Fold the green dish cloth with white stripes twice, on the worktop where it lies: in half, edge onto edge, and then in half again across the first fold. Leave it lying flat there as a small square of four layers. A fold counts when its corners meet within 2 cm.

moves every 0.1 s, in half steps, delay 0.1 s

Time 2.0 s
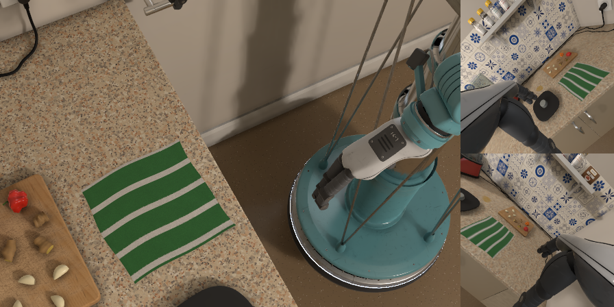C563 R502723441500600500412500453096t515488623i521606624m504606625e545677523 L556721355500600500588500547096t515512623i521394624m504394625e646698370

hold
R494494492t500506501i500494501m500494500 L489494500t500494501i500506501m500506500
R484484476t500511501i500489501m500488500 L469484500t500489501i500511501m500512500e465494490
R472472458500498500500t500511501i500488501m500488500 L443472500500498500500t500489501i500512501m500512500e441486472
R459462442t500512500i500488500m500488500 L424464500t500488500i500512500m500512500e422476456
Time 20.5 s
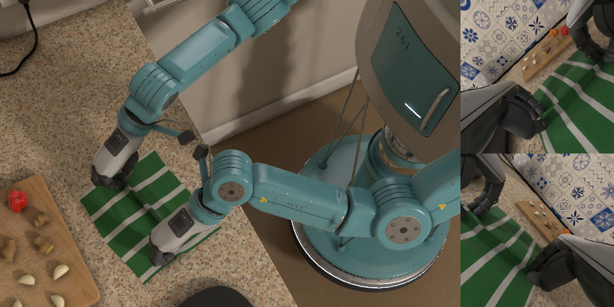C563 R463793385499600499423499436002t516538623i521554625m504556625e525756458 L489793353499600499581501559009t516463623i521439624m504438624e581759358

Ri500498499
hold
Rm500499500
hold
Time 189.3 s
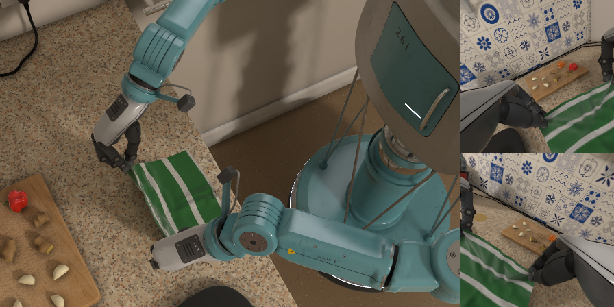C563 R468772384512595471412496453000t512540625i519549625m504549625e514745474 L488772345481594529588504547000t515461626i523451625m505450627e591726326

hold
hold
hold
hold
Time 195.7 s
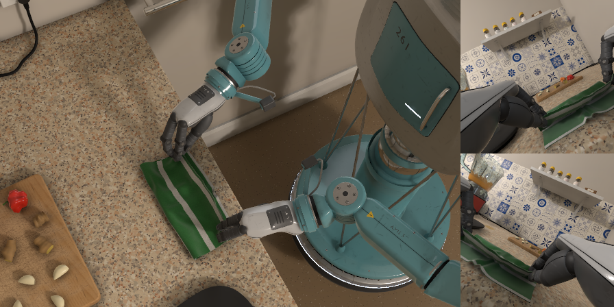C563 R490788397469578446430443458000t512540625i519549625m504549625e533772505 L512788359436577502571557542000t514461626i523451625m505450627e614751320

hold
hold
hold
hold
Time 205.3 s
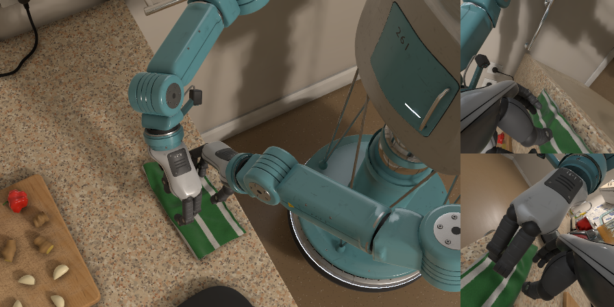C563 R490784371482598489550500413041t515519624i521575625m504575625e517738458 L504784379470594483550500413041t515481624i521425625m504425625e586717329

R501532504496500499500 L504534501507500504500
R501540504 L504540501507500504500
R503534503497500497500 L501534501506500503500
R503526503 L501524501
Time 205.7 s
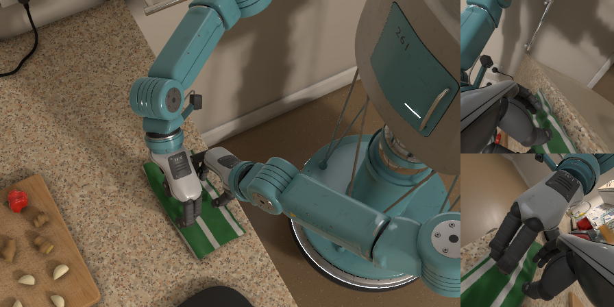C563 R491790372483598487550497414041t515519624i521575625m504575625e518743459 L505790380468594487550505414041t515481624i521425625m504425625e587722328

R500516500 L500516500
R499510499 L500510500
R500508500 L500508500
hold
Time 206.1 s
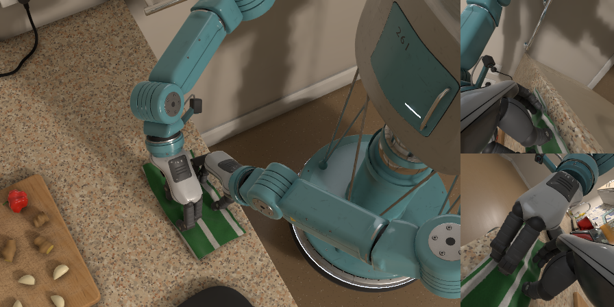C563 R491792372484598487550497414041t515518624i521575625m504575625e519744459 L505792380468594487550506414041t515481624i521425625m504425625e587724328

L500506500500500500500
hold
hold
R500506500
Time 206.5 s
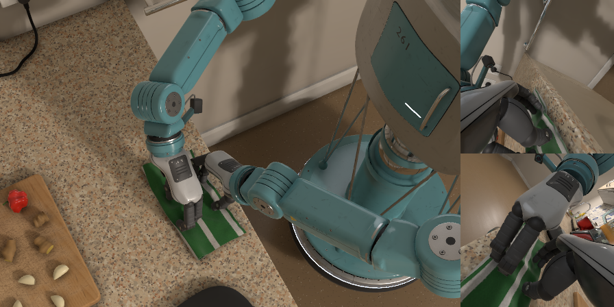C563 R491792372484598487550497414041t515519624i521575625m504575625e519744459 L505792380468594487550505414041t514481624i521425625m504425625e587724328

R500508500t501503500i500498500m500497500 L500508500t501497500i500502500m500503500
Rt500508500i500493500m500492500 Lt501492500i500508500m500508500
Rt500502500i500497500m500498500 Lt501498500i500501500m500501500
Rt501505500i500498500m500499500 Lt501494500i500503500m500501500
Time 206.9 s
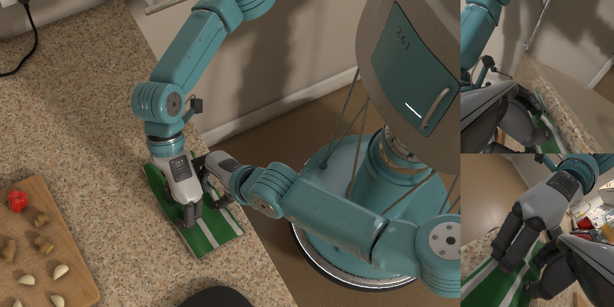C563 R491793372483598487550497413033t514523624i521571625m504570625e519744459 L505792380467594487550506414033t514478624i521429625m504430625e587724328

Rt502509498i500496499m500499499 Lt502491499i500505499m500502499
hold
Rt501507499
Rt501503500i500498500m500498500 Lt501495499i500503500m500502500
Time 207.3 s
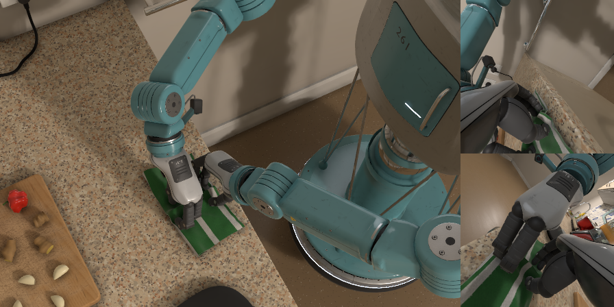C563 R491793372484598487550497414023t515530622i521568624m504569624e519744459 L504793380467594487550506414023t515470623i521433624m504431624e587724328

Rt500502500i500498500 Lt501496499i500503500m500502500
Rt500502500i500498500m500498500
Rt500503500i500497500m500498500 Lt500497500i500503500m500502500
Lt500498500m500502500
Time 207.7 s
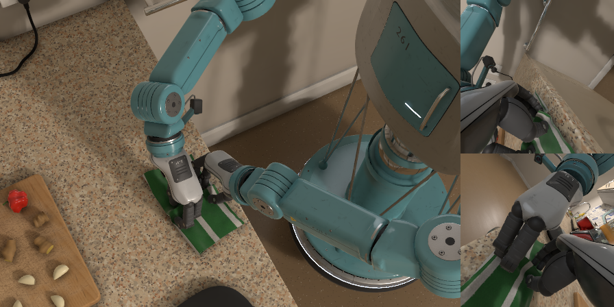C563 R491793372484598486550496414019t515532623i521566624m504567625e519744459 L504793380467594488550506414017t516467623i521436624m504433624e587724328

Rm500498500 Lt500498500i500503500m500502500
Rt501502500i500498500m500498500 Lt500498500m500502500
Ri500498500m500498500 Lt500498500i500503500m500502500
Rt500502500i500498500m500498500 Lt500498500m500502500
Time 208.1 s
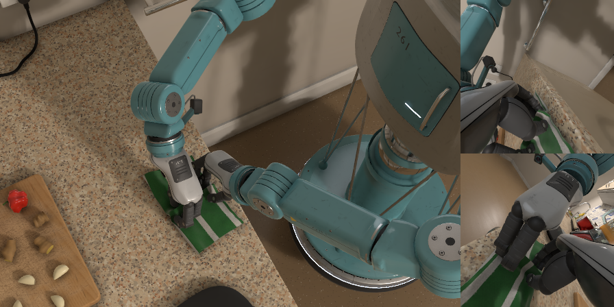C563 R491793372484598486550496414015t515534623i521563624m504564625e519744459 L504793380467594488550506414013t516465623i520438625m504436625e587724328

Rt500502500i500498500m500498500 Lt500498500i500503500m500502500
Rt500502500i500498500m500498500 Lt500497500m500502500
Rt500502500i500498500 Li500503499
Rt500502500i500498500m500498500 Lt500497499m500502499
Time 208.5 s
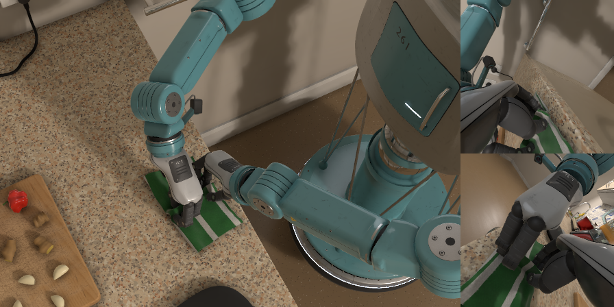C563 R491793372484598486550496414011t515536623i521561624m504562625e519744459 L504793380467594488550506414008t516462623i520440624m504438624e587724328

Rt501502500i500498500 Li501503499
Rt501503500i500498500m500498500 Lm500502500
Rt501503499i500498500
Ri500497500m500498500
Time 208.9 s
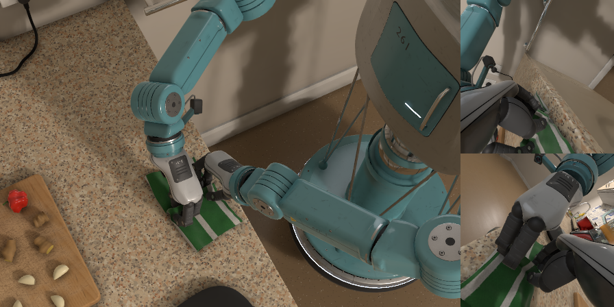C563 R491793372484598486550496414008t515538623i521560624m504561625e519744459 L504793380467594488550506414005t515461622i521442624m504440624e587724328

R499506501t500503499
Rt500504499i500497499m500498499 Lt500498500i500502500
R499504501t501505499i500496499m500498499e496494501 L501504499499500499500t501497500m500501500
R499504501501500501500t501505499 L501504499497500497500i500503500
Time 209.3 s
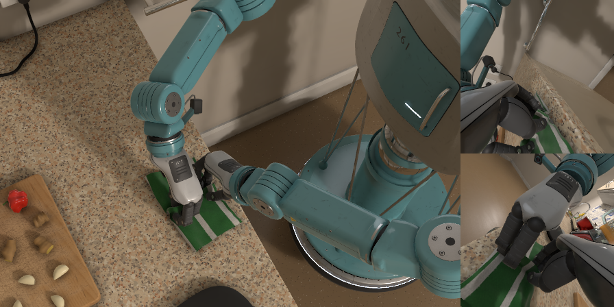C563 R491793372484598487550496414005t515539623i521558624m504559624e518743459 L504793380467594488550506414004t515461622i521442624m504441624e587724328

R499502501 Lt501496499
Rm500499500 L501504499i500504499m500502500
Rt500503499i500498500 Lt500496499
Rm500498500
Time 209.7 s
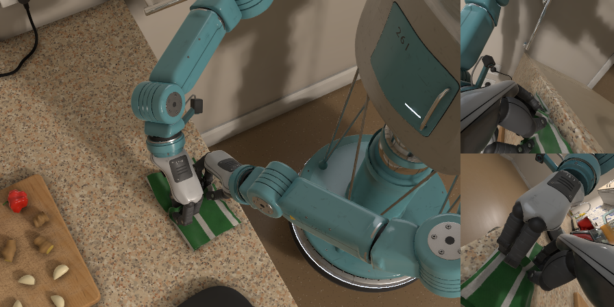C563 R491793372483598487550497414002t516541622i521557624m504558624e518743459 L505792380468594487550505414002t515460623i521442624m504442624e587724329

Li500504499
Rt501504499i500497499 Lt501496499m500501500
Li499505499
R499502501503500500500 L500504500499500499500
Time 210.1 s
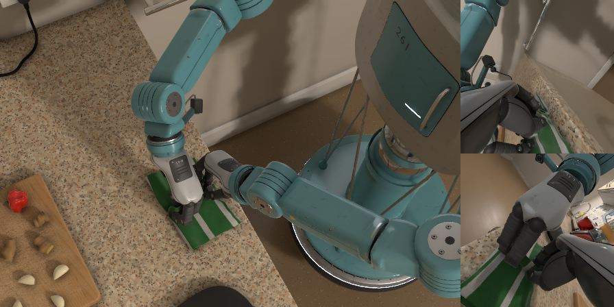C563 R491793372483598487550497414001t516540623i521556624m504557624e518743459 L505792380468594487550505414001t515459623i521443625m504443625e587724329

R500500500504500501500m500498500 L500502500494500497500t501496499m500502500
R499500499 L500502500494500497500t501495498m500502499
hold
R500500500i500497499 Lt500497499i500503499
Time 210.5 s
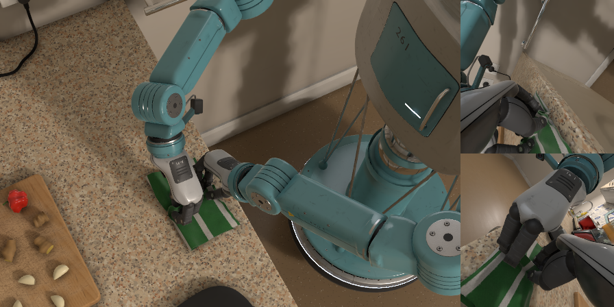C563 R491793372483598489550499414001t516540623i521556624m504556625e518742459 L505792380469594485550502414000t515459623i520444625m504444624e586723329

hold
Lt501496499i500504499
Lt501494499i500505499
hold
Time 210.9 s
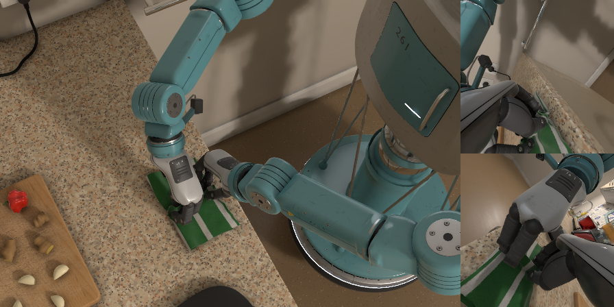C563 R491792372483598489550499414001t516540623i521556624m504556625e518742459 L505792380469594485550502414000t515459623i520444625m504445624e586723329

R500498500 L501500499499500499500
R500494500501500501500 L501496499t501494498i500506498m500502500
R499486499 L500488500496500499500t501494498e497482503
R504476496500500500500 L503476497496500499500t501497499i500504499m500501501e496474501
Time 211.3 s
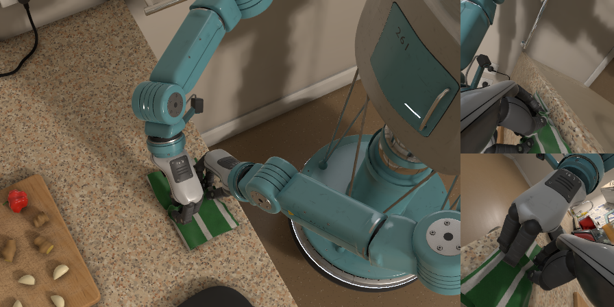C563 R491791372482598489550500414001t516540623i521556624m504556625e518742459 L505791380470594483550501414000t515459623i521444625m504445624e586721329

R510464493497500497500 L508464494494500497500t500499500i500502500m500500501
R511454486490500493500 L511454486490500493500i500502499
R513444479483500492500 L513444479484500490500i500503499
R516442473477500489500 L516440473479500487500t501497499i500503499m500501499
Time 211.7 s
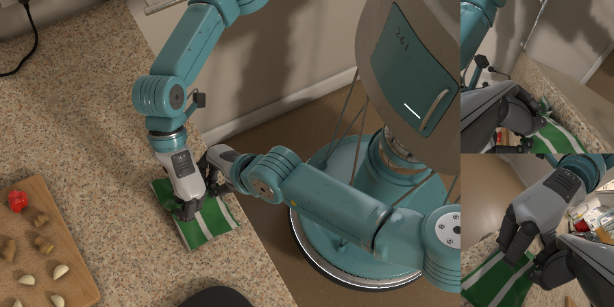C563 R493782369486598483550492414001t516540623i521556624m504556625e517740460 L507782377474594476550492414000t515460624i521445625m504445625e587713329

R516444470476500487500 L517442469476500487500
R517450469477500486500 L516450470476500487500
R517460472477500486500 L516460473477500486500e497454514
R513474479480500489500 L513472479482500487500
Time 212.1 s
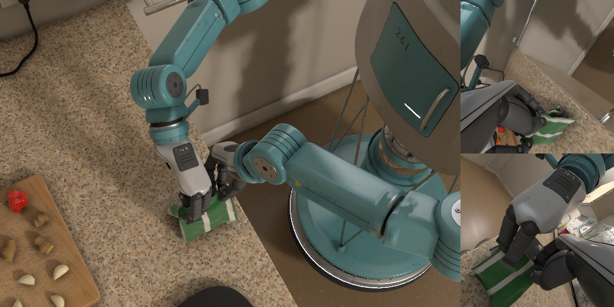C563 R497771362496594467548473417001t516541623i521556624m504556625e517740459 L511771370483590461548473417000t515459624i521445625m504446624e587703330

R507484484484500493500 L507482484486500492500
L504492490492500494500
hold
R500500500
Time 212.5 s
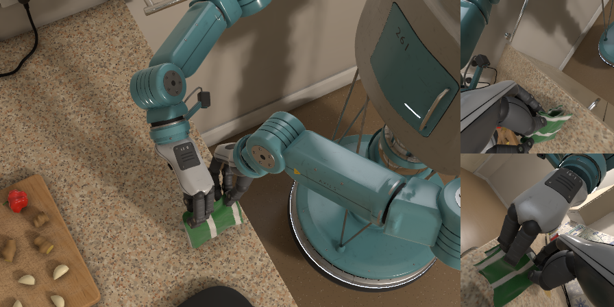C563 R498769360499592461547466419001t516541623i521556624m504556625e518742459 L512769368487588455547466419000t515459624i521445625m504446624e586700332

hold
hold
hold
hold
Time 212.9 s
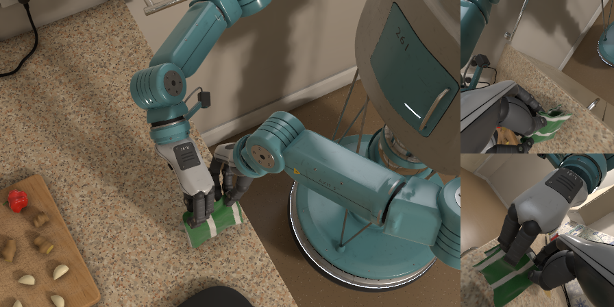C563 R498769360499592461547466419001t516541623i521556624m504556625e518742459 L512769368487588455547466419000t515459624i521445625m504446624e586700332

hold
hold
hold
hold
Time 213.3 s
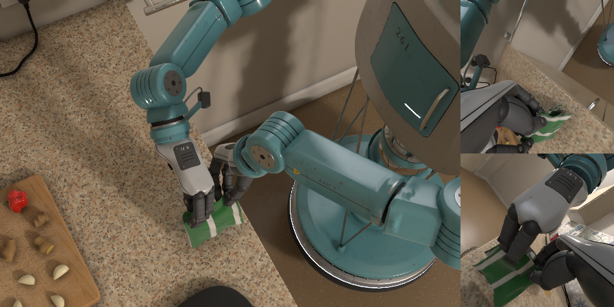C563 R498769360499592461547466419001t516541623i521556624m504556625e518742459 L512769368487588455547466419000t515459624i521445625m504446624e586700332

hold
hold
hold
hold
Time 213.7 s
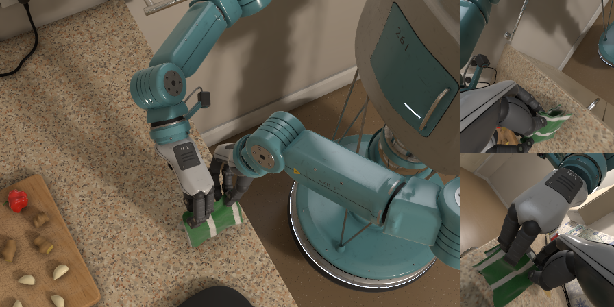C563 R498769360499592461547466419001t516541623i521556624m504556625e518742459 L512769368487588455547466419000t515459624i521445625m504446624e586700332

hold
hold
hold
hold
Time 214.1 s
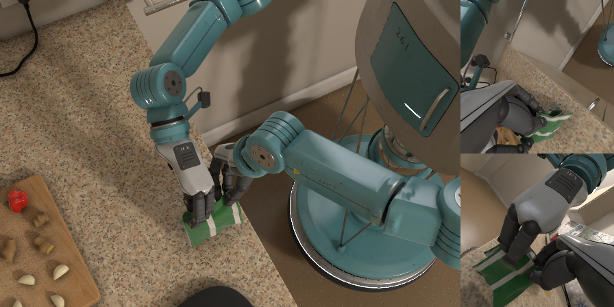C563 R498769360499592461547466419001t516541623i521556624m504556625e518742459 L512769368487588455547466419000t515459624i521445625m504446624e586700332

Lt500500499i500500499m500498501
Lt500505501i500496500m500495501
Lt500508501i500493501m500493501
Lt500508501i500494501m500494500
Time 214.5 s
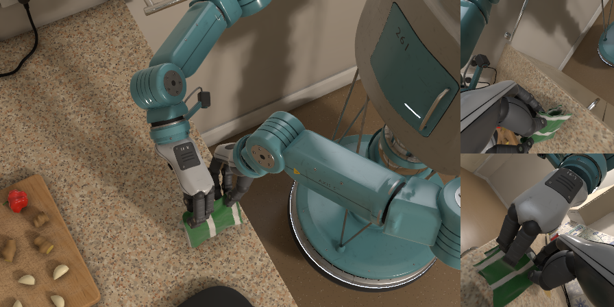C563 R498769360499592461547466419001t516541623i521556624m504556625e518742459 L512769368487588455547466419007t515463624i521442625m504441625e586700332

hold
hold
hold
hold
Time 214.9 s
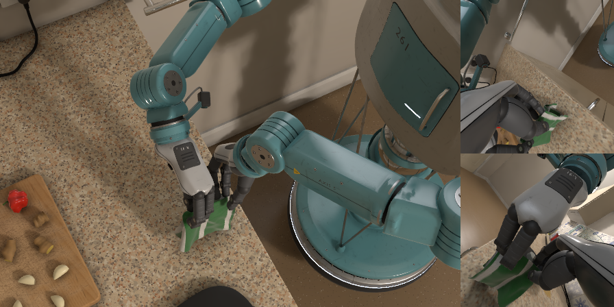C563 R498769360499592461547466419001t516541623i521556624m504556625e518742459 L512769368487588455547466419015t515468624i521438626m504438625e586700332

hold
hold
hold
hold
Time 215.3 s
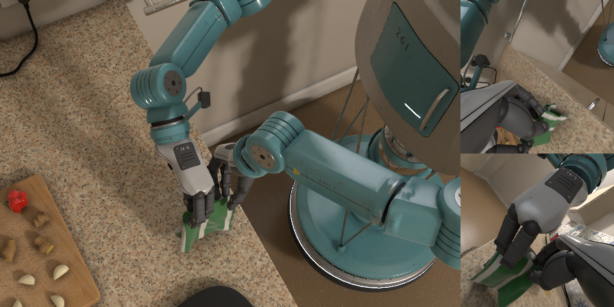C563 R498769360499592461547466419001t516541623i521556624m504556625e518742459 L512769368487588455547466419015t515468624i521438626m504438625e586700332

hold
hold
hold
hold
